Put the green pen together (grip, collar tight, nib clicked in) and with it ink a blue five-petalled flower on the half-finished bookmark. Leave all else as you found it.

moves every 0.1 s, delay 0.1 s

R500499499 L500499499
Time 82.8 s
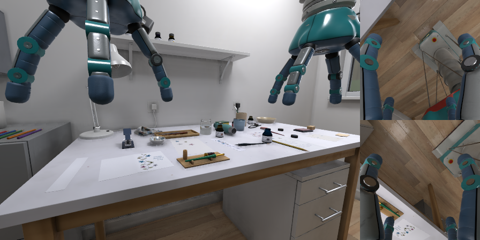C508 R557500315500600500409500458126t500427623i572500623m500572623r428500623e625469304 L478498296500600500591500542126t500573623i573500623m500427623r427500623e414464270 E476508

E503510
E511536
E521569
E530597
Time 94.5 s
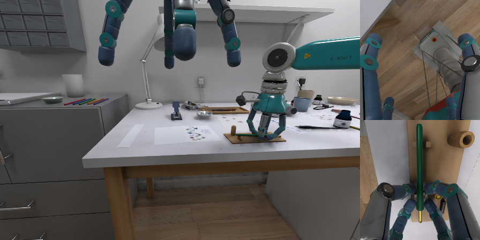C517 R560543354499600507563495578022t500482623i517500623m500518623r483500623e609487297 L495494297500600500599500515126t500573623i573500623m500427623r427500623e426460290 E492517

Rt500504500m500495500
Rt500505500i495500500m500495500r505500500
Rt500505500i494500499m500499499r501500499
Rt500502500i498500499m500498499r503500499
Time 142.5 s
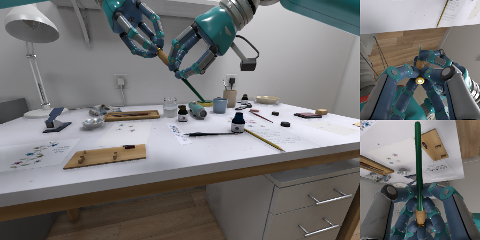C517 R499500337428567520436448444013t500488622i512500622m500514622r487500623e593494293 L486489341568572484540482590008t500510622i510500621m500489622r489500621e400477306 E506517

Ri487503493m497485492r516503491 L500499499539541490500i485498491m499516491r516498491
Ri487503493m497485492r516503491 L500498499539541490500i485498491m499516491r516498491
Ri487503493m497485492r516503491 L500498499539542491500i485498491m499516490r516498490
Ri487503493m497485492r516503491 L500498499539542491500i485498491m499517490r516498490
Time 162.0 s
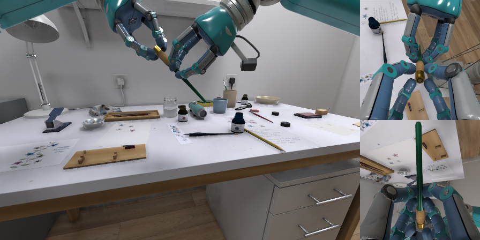C517 R499500337428567520436448444012t500488621i512500622m500513622r488500623e593494293 L487489341567572483553437443021t500518623i517500623m500483623r482500623e404485307 E506517

Ri482504489m498481488r519504488 L500498499460457510500
Ri482504489m498481488r519504488 L500499499460457510500
Ri482504489m498481489r519504489 L500499499460457510500
Ri482504489m498481489r519504489 L500498499460457511500
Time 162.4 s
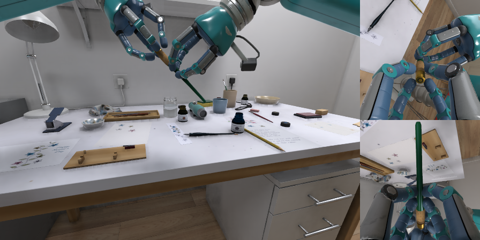C517 R499500337428567520436448444012t500488621i512500622m500513622r488500623e593494293 L487490341568572483573437526022t500518623i517500623m500483623r482500624e402482307 E506517

Ri482504489m498481489r519504489 L500498499460457511500
Ri482504489m498481488r519504488 L500498499460457511500
Ri482504489m498481488r519504488 L500499499460457510500
Ri482504489m498481488r519504488 L499499499460457510500
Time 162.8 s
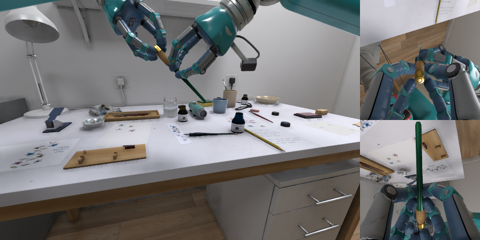C517 R499500337428567520436447444012t500488621i512500622m500513622r488500623e593494293 L487489341568572483540484590022t500518623i517500623m500483623r482500624e400477306 E506517

Ri482504489m498481489r519504489 L499498499467465509500t500496500i496500500m500504500r506500499
Ri482504489m498481489r519504489 L500498499482482505500
Ri482504489m498481489r519504489 L500499499495495501500t500496500i496500500m500505500r506500500
Ri482504489m498481488r519504488 L500499499t500496500i496500500m500505500r505500500
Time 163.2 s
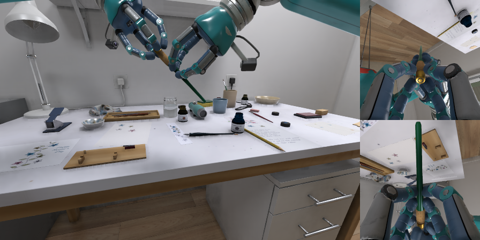C517 R499500337428567520436447444012t500488621i512500622m500513622r488500623e593494293 L487489341568572483493529595017t500515623i515500623m500485623r486500623e399473305 E506517

Rt499511494i482504489m498481488r519504488 Lt500496500i496500500m500505500r504500500
Ri482504489m498481488r519504488 Lt500496500i495500500r500500499
Ri482504489m498481488r519504488 Lt500497498i495500497m500506497r507500497
Ri482504489m498481489r519504489 Lt500493495i488500493m500512492r514500492
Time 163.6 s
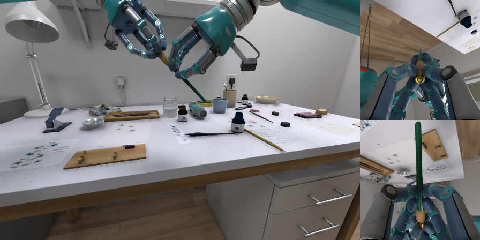C517 R499501337428567520436448444012t500488621i512500622m500513622r488500623e593494293 L487489341568571483493529595011t500512624i512500624m500488624r488500624e399474305 E506517

Ri482504489m498481489r519504489 Lt500491494i486500491m500515490r517500490
Ri482504489m498481489r519504489 Lm500514492r515500491
Ri482504489m498480488r519504488 Lm500513493
Ri482504489m498480488r519504488
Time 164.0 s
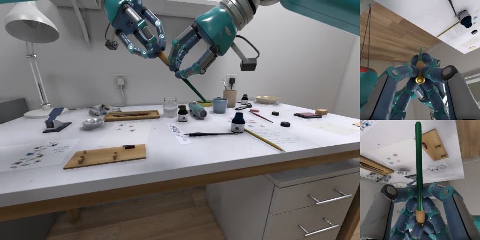C517 R499500337428567520436447444012t500488621i512500622m500513622r487500623e593494293 L487489341568571483493529595008t500511622i511500622m500490622r490500623e399474305 E506517

Ri482504489m498480488r519504488
Ri482504489m498481488r519504488
Ri482504489m498481488r519504488
Ri482504489m498481488r519504488 L500498499507507498500t500489494i483500490m500517490r518500489
Ri482504489m498481488r519504488 L500498499520521495500t500488493i482500489m500518489r519500488
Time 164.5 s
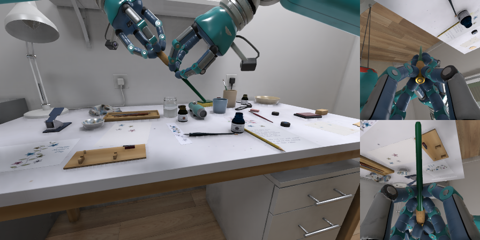C517 R499500337428567520436448444012t500488621i512500622m500513622r488500623e593494293 L487489341568571483493529595008t500511622i511500622m500490622r490500623e399474305 E506517

Ri482504489m498481488r519504488 L499498499531532492500
Ri482504489m498481489r519504489 L500498499535536491500
Ri482504489m498480488r519504489 L500499499535537491500t500487492i481500487m500519487r521500487
Ri482504489m498481488r519504489 L500498499535537491500t500485491i478500485m500522485r523500485
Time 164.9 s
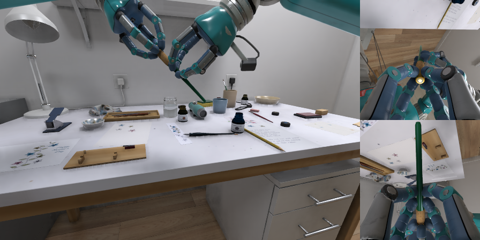C517 R499500337428567520436447444012t500488621i512500622m500513622r488500623e593494293 L487489341568571483534490594008t500511622i511500622m500490622r490500622e400477306 E506517

Ri482504489m498481488r519504489 L499498499535537491500t500484490i476500483m500524483r525500482
Ri482504489m498481488r519504488 L499498499535537490500i477500484m500523484r524500483
Ri482504489m498481488r519504488 L500498499535537490500i476500483m500524483r525500482
Ri482504489m498481489r519504489 L500498500535537491500t500483489i475500482m500525482r526500481
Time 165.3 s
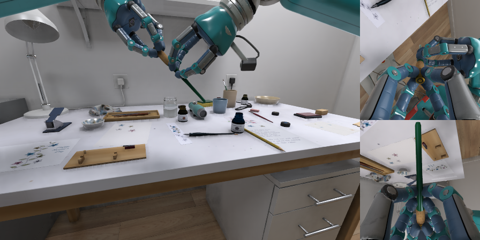C517 R499500337428567520436447444012t500488621i512500622m500513622r487500623e593494293 L487489341568571483569445546007t500511622i511500622m500490622r490500622e401481306 E506517

Ri482504489m498481489r519504489 L499498500535537491500
Ri482504489m498480488r519504489 L499498499535537490500
Ri482504489m498480488r519504489 L499498499532533491500
Ri482504489m498480488r519504489 L500498499526526493500
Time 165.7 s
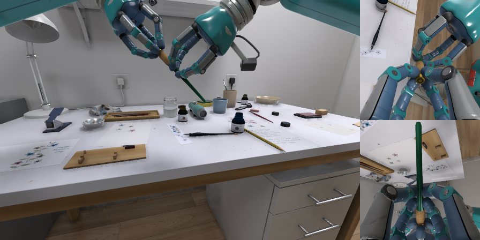C517 R499500337428567520436447444012t500488621i512500622m500513622r487500623e593494293 L487490341568571483566430472007t500511622i510500622m500490622r490500622e403485307 E506517

Ri482504489m498481488r519504488 L500497499520521495500t500487492i481501488m499519488r520501487
Ri482504489m498481488r519504489 L500498499518519496500t500488493i482501489m499517489r519501488
Ri482504489m498481488r519504489 L499498499518518495500i482501489m499517489r519501488
Ri482504489m498481488r519504489 L499498499518519495500i482501489m499517489r519501488
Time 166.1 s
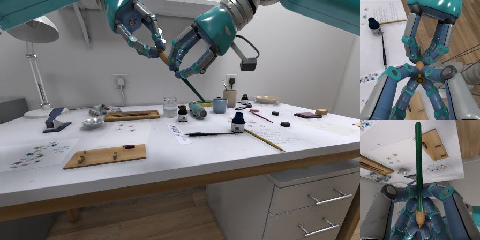C517 R499500337428567520436448444012t500488621i512500622m500513622r488500623e593494293 L487490341568571483544442431007t500511622i511500622m500490622r490500622e405486307 E506517

Ri482504489m498481488r519504489 L499498499518519495500i482501489m499518489r519501488
Ri482504489m498481488r519504489 L500497499518519495500
Ri482504489m498481488r519504489 L500498499518518496500
Rt499510494i482504489m498480488r519504489 L499498499518518496500
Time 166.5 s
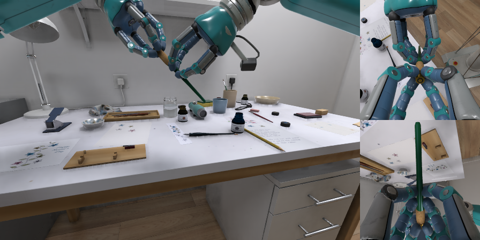C517 R499500337428567520436448444012t500488621i512500622m500513622r488500622e593494293 L487490341568571483518462409007t500511622i511500622m500490622r490500622e405488307 E506517

Ri482504489m498480488r519504489 L499498499514515496500
Ri482504489m498480488r519504489 L500498499507508498500t500487492i481501487m499519488r520501487
Ri482504489m498479487r519504489 Lt500488493i482501489m499518489r519501488
Ri482504489m498480487r519504489 Lt500487492i481501487m499519488r520501487
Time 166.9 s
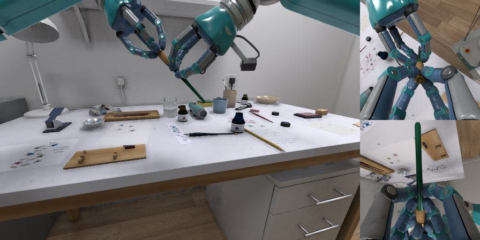C517 R499500337428567520436448444012t500488621i512500622m500513622r488500622e593494293 L487490341568571483497480402007t500511622i511500622m500490622r490500622e406489307 E506517

Ri482504489m498480488r519504489 Lt500485491i478501486m499521486r523501485
Ri482504489m498481488r519504489 Lt500484489i476501483m499524483r525501482
Ri482504489m498481489r519504489 Lt500483489i475501482m499525482r526501481
Ri482504489m498481488r519504489 Li475501482m499525482r526501481
Ri482504489m498481488r519504489 Li475501482m499525482r526501481
Ri482504489m498481488r519504489 L499497499
Rt499510495i482504489m498481488r519504489
Ri482504489m498481488r519504489
Ri482504489m497481488r519504489
Ri482504489m497480488r519504489
Rt499512493i479504486m497477485r523504486 Lt500481487i472501479m499527479r529501478
Rt499519487i470503476m498468475r532503476 Lt500478485i469501475m499531475r532501474
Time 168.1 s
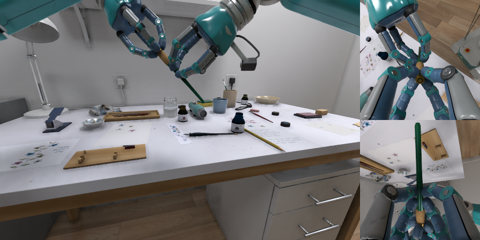C517 R499500337428567520436447444010t500489621i511500622m500512622r488500622e593494293 L487490341568571483497480402007t500511622i510500622m500490622r490500622e406489307 E506517

Rt499520486i469503474m498467473r533503474 Lt500478484i469501474m499531474r532501473
Rt499520486i469503475m498467473r533503474 Lm499531474r532501473
Rt499520486i470503475m498468473r533503473 L499498499501502499500i469501474m499531474r532501473
Rt499520486i470503475m498469474r532503474 L499498499508509498500t500482488i474501480m499526481r527501480
Rt499520486i470503475m498469475r532503474 L499497499516516496500t500484489i475501482m499524482r526501482
Rt499520486i470503475m498469474r533503474 L499497499520521495500t500481487i472501479m499527479r529501478
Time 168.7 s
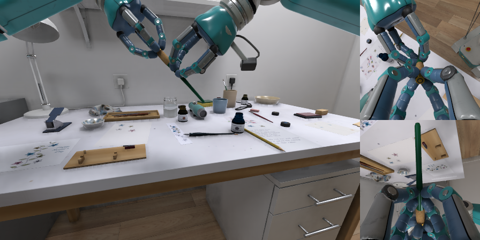C517 R499500337428567520436448444009t500489621i510500621m500511621r488500622e593494293 L487490341568571483492484402007t500510622i510500622m500490622r490500622e406489308 E506517

Rt499520486i470503475m498469474r532503474 L499498498520521495500t500479485i470501475m499530475r531501474
Rt499520486i470503475m498469475r532503474 L500498499513514496500t500478484i469501473m499531474r533501472
Rt499518488i472503477m498470475r531503476 Li469501473m499531474r533501473
Rt499517488i472503477m498470476r530503477 Li469501473m499531474r532501473
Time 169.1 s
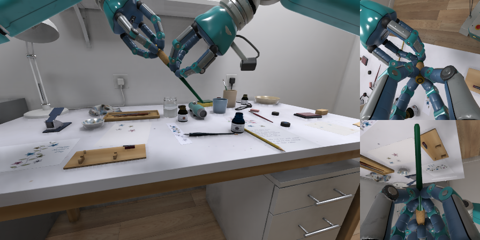C517 R499500337428567520436448444008t500490620i509500621m500511622r489500622e593494293 L487489341568571483466511407007t500510622i510500622m500491622r490500622e407490308 E506517

Ri472503477m498470476r530503477
Rt499514491i476502483m498475482r525502483
Rt500506497i490501494m499489494r511501494
Rt500499500i501500500m500501500r499500500
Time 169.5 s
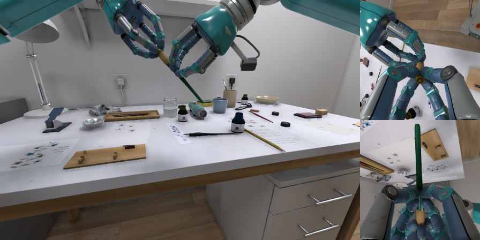C517 R499500337428567520436448444008t500490620i510500621m500512622r489500622e593494293 L487490341568571483465511407006t500510622i510500622m500491622r490500622e407490308 E506517

Rt500498500i502500500m500502500r498500500 Lt500480486i471501477m499529477r531501476
Rt500497500i503500500m500503500r498500500 Lt500485490i477501483m498523484r524501483
Li477501483m498523484r524501483
Rt500498500 Li477501483m498523484r524501483
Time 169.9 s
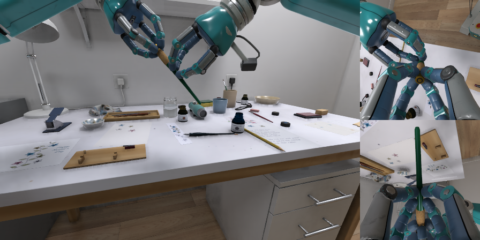C517 R500500337428567520436448444013t500488620i512500622m500514622r486500622e594494293 L487489341568571483465511407007t500511622i511500622m500490622r490500622e407490308 E506517

Li476501483m498523484r524501483
Rt500501500 Li476501483m498523484r524501483
Li476501483m498523484r524501483
Rr499500499 Li476501483m498523484r524501483
Li476501483m498523484r524501483
Li476501483m498523484r524501483
Rt500498500i502500500m500503500r498500501 Li476501483m498523484r524501483
Rt500494501i506500500m500506500r495500501 Li476501483m498523484r524501483
Rt500493502i507500501m500507501r495500501 Li476501483m498523484r524501483
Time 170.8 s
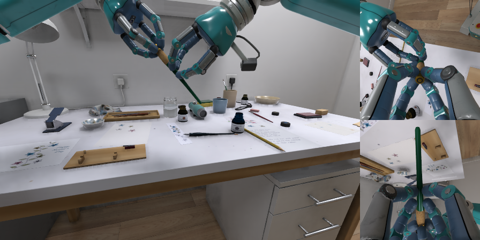C517 R499500337428567520436447444015t500487621i514500622m500515622r485500621e593494293 L487489341568571483465511407007t500511622i511500622m500490622r490500622e407490308 E506517

Rt500494502m500506501r495500501 Li476501483m498523484r524501483
Rm500502501 Li476501483m498523484r524501483
R498499500t500498501i502500501 Li476501483m498523484r524501483
R497499500 Li476501483m498523484r524501483
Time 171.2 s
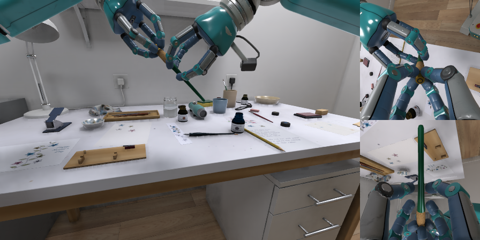C517 R499500337428567520436447444028t500480623i520500623m500522623r480500623e593494293 L487489341568571483465511407007t500511622i511500622m500490622r490500622e407490308 E506517

R497498500 Li476501483m498523484r524501483
R499498499 Li476501483m498523484r524501483
Li476501483m498523484r524501483
Li476501483m498523484r524501483
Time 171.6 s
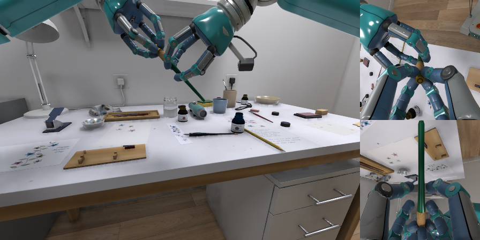C517 R498501338428567520436447444029t500479623i521500623m500521623r479500623e593494293 L487489341568571483465511407007t500511622i511500622m500490622r490500622e407490308 E506517

Rt500503500i496500500m500497500r503500500 Li476501483m498523484r524501483
Rt500505500i495500500m500496500r504500500 Li476501483m498523484r524501483
Rt500505500i495500500m500495500r504500500 Li476501483m498523484r524502483
Rt500505500i494500500m500495500r505500500 Li476501483m498523484r524502483
Rt500505500i494500500m500495500r505500500 Li476502483m498523484r524502483
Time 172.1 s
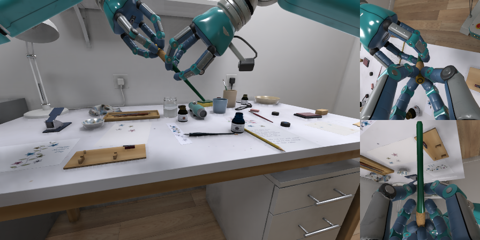C517 R498501338428567520436447444021t500484623i517500623m500518623r482500623e593494293 L487489341568571483465511407007t500511622i511500622m500490622r490500622e407490308 E506517

Rt500505500i494500500m500495500r505500500 Li476502483m498523484r524502483
Rt500505500i494500500m500499500r505500500 Li476502483m498523484r524502483
Rt500505500i494500500r505500500 Li476502483m498523484r524502483
Rt500499500i499500500r505500500 Li476502483m498523484r524502483
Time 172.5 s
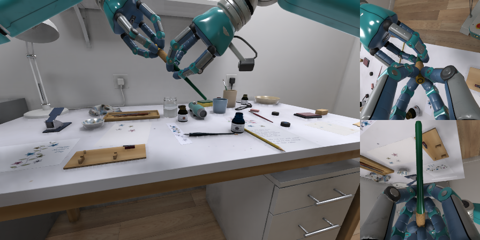C517 R498501338428567520436447444012t500489624i511500624m500515624r487500623e593494293 L487489341568571483465511407007t500511622i511500622m500490622r490500622e407490308 E506517

Ri500500499r506500500 Li476502483m498523484r524502483
Rt500500499i498500498m500499499r503500499 Li476502483m498523484r524502483
Rt500506498i491500496m500493497r506500496 Li476502483m498523484r524502483
Rt500510496i486500494m500489495r510500494 Li476502483m498523484r524502483
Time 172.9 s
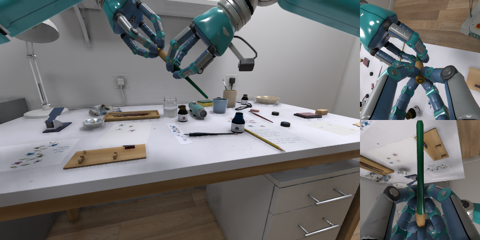C517 R498501338428567520436447444013t500489623i510500623m500515623r491500624e593494293 L487489341568571483465511407007t500511622i510500622m500490622r490500622e407490308 E506517

Rt500511495i484500492m500486493r512500492 Li476502483m498523484r524502483
Li477502484m498523485r525502483
Rm500491495 Li477502484m498523485r525502483
Li477502484m498523484r525502482
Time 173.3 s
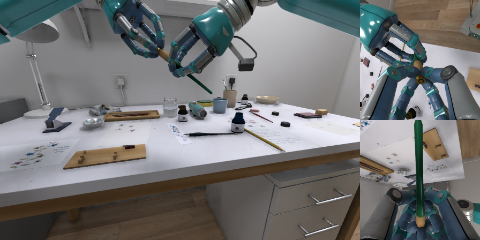C517 R498501338428567520436447444003t500493622i505500622m500509621r494500621e593494293 L487489341568571483465511407007t500511622i510500621m500490622r490500623e407490308 E506517

Rt500506497i491500495m500494497r508500496 Lt499484490i477502484m498523484r525502482
Rt500503501i498500501m500500502r502500502 Lt499484490i477502484m498523484r525502482
Rt500497501i505500501m500504502r494500502 Lt499484490i477502484m498523484r525502482
Rt500487500i516500500m500513502r486500501 Lt499484490i477502484m498523484r525502482
Rt500486499i516500499m500515500r485500499 Lt499484490i477502485m498523484r525502482
